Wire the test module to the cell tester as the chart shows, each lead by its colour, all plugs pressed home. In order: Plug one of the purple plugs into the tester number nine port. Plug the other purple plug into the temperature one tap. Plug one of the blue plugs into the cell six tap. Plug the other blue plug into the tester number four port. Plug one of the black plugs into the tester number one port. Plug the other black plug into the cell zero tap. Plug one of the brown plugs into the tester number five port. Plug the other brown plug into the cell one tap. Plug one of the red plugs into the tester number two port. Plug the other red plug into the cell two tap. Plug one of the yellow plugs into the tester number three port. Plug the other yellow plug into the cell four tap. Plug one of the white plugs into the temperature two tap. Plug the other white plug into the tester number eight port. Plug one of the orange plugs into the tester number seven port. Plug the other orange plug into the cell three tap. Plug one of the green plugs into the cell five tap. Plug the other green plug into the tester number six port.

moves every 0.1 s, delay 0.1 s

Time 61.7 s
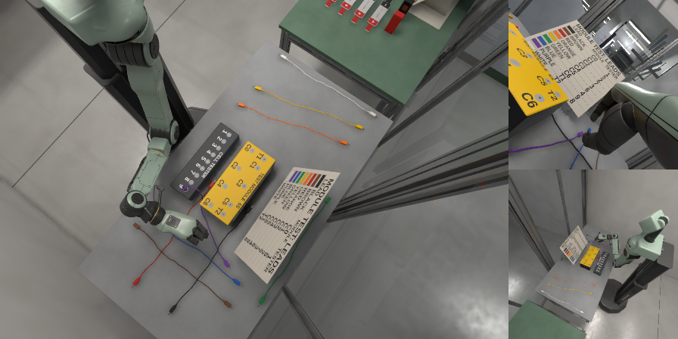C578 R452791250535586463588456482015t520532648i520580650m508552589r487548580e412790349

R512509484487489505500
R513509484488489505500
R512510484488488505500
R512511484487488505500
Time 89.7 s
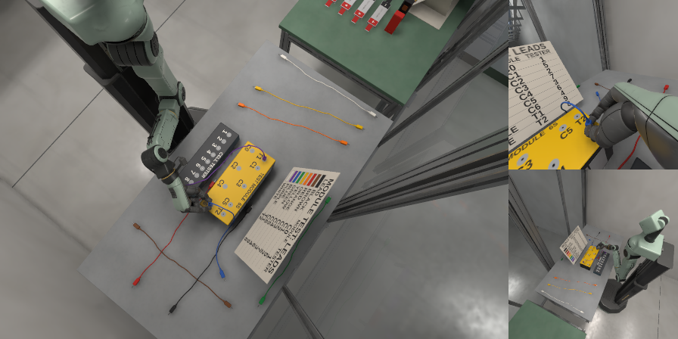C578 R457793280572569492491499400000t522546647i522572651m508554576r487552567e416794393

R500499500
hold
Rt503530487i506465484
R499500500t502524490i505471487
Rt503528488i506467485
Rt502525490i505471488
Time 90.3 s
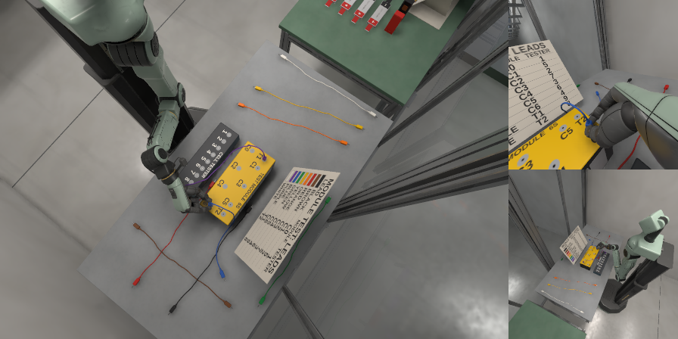C578 R457793280572569493491500400000t521545648i521571651m508554576r487552567e416794392

Rt503528488i506468486
Rt504532486i507465483
Rt503526490i505471488
R499502501t501509497i502490497
R499504501t500499500i501500500
Ri500501500
Rt499499500
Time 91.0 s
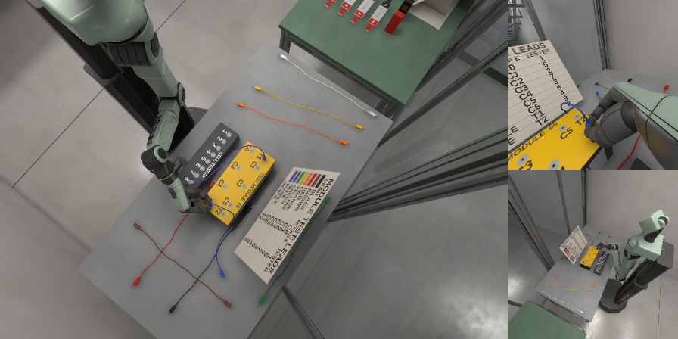C578 R457793280572569493491500400000t521544648i522573651m508554576r487552567e416794392

R497497500t499499500i499500500
R493490501t500497500i500502500
R490484501t499492500i499505499m500498503r500498503
R488483501m500499505r500497507
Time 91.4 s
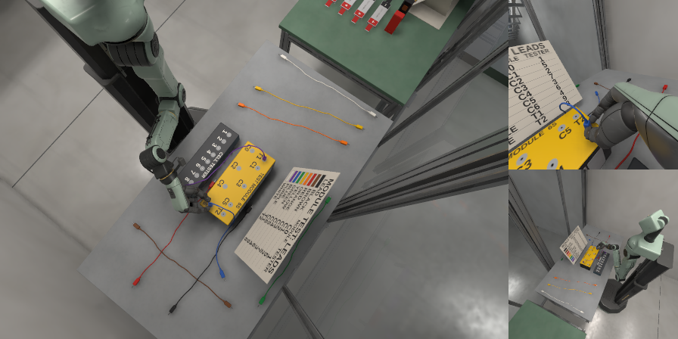C578 R455791281572569493491500400004t521542648i521575651m508554576r487552567e416794391

R490486501i499502499m500499509r500497508
R493490501m500501506r500499507
R497494500i500499500m500500503r500500505
Rt500499501m500500503
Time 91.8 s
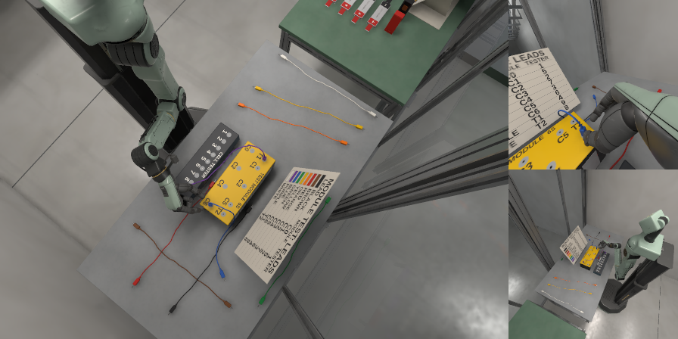C578 R451786281572569493491500400011t520535648i520579650m508553584r487549576e416794388

Rr500500502
hold
R499500500m500500503 B499500501
B491500501
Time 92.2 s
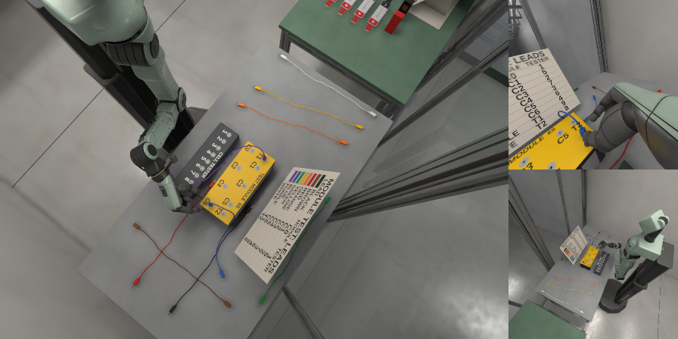C578 R451785281572570493491500400012t520534649i520578650m508553587r487549579e416794388

B478500500
Rm499500501 B466500500
R497498503 B461500501
B464500501
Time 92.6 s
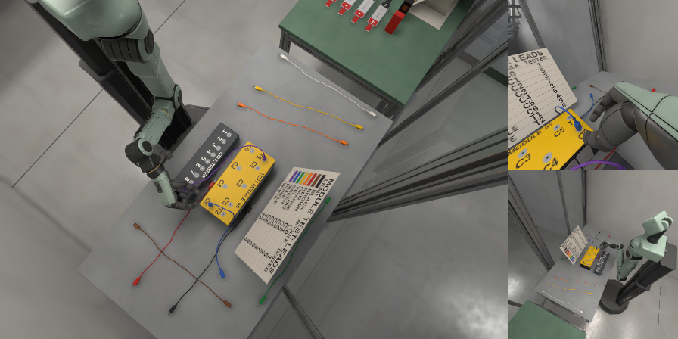C578 R444786286571570493491500400012t520534649i520578650m508552589r487549579e409794393

B474500501
B489500500
hold
hold
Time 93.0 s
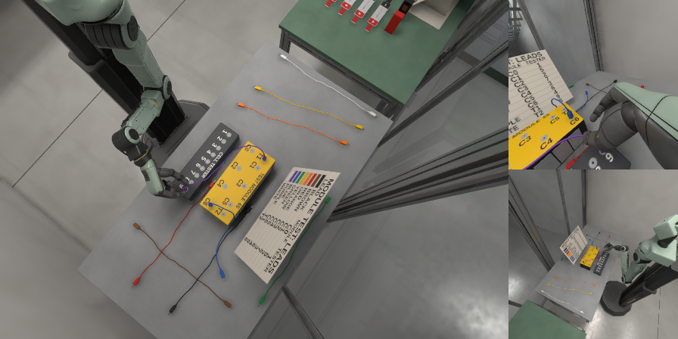C578 R435785295572569493491500400012t520534649i520578650m508552589r487549579e401794401

hold
hold
R501493498499499501500t500499500i500501500 B500500500
R504488492497497502500t500497500i500503500
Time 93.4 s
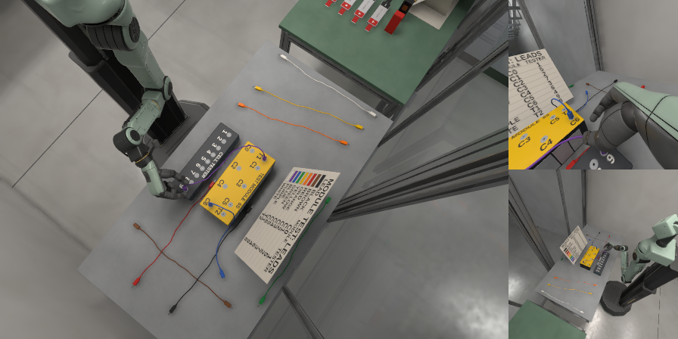C578 R435785294572570493491500400012t519534649i520578650m508552589r487549579e401795399

R507491487494494504500
R508496483491492507500
R509499481489490508500
R510501480488489508500
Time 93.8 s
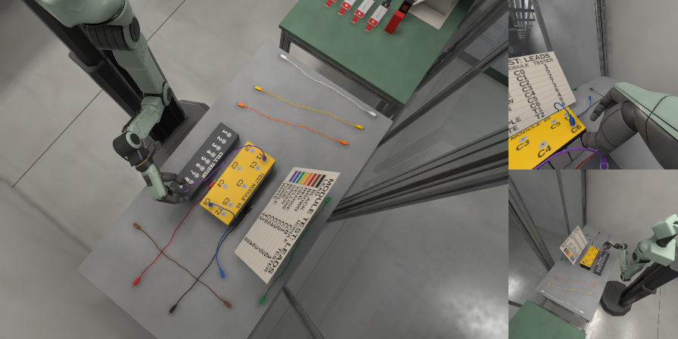C578 R438782288567574493499491400016t519532649i521581650m508553589r487549579e400795393

R510502480487490508500
R510503480487490509500
R510504480488489509500
R509504480488489508500
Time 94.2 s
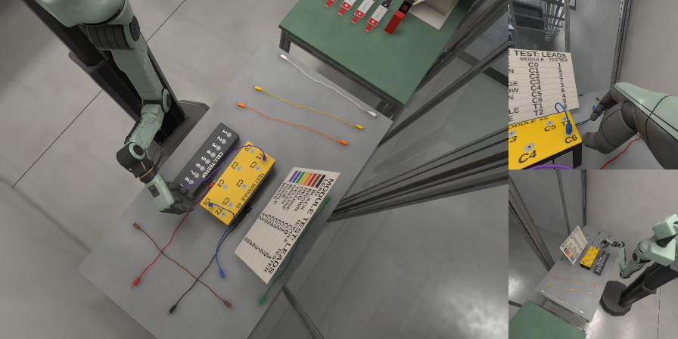C578 R443783278557581488521472406016t519531649i521581650m508553589r487549579e400794383

R509505480488490508500
R509505481488490508500
R510505481487489508500
R510505481487489509500
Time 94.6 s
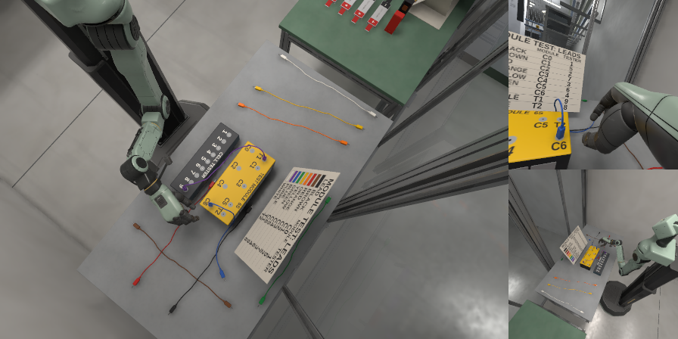C578 R446785270550585483538461416016t519531649i521581650m508553589r487549579e400793377

R509505480488490509500
R509506481488490508500
R509506481488489508500
R509506481488489508500
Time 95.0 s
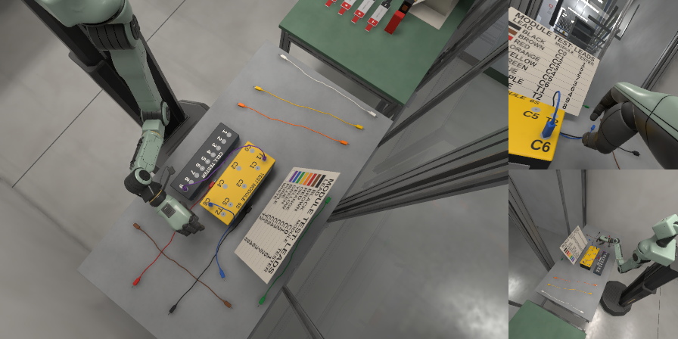C578 R450788261542587474557452433016t519531649i521581650m508553589r487549579e401792369

R508506481488489508500
R509506481488490509500
R509506481487490509500
R508507481487489508500
